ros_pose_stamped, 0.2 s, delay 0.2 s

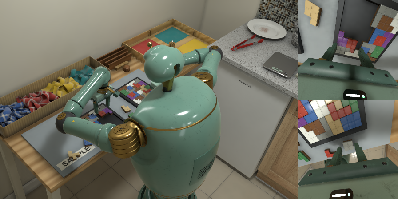R 349 -271 47, -1 0 -100, -9 -100 0, 40. L 483 16 56, 0 0 -100, -4 100 0, 67. Base. Camera -439 812 1215, 46 -59 -67, -73 -67 9
right_pose: {position: {x: 0.3495, y: -0.2710, z: 0.0473}, orientation: {x: -0.999, y: 0.043, z: 0.003, w: 0.002}}
right_gripper: {position: 0.0397}
left_pose: {position: {x: 0.4834, y: 0.0163, z: 0.0562}, orientation: {x: 0.019, y: -1.000, z: 0.002, w: 0.001}}
left_gripper: {position: 0.0669}
base: {forward: 0.0000, left: 0.0000, turn_left: 0.000}

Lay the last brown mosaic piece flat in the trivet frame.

right_pose: {position: {x: 0.3495, y: -0.2708, z: 0.0473}, orientation: {x: -0.999, y: 0.043, z: 0.003, w: 0.002}}
left_pose: {position: {x: 0.5293, y: 0.0694, z: 0.0646}, orientation: {x: 0.143, y: -0.990, z: 0.002, w: 0.002}}
left_gripper: {position: 0.0611}
base: {forward: 0.0002, left: 0.0002, turn_left: 0.000}
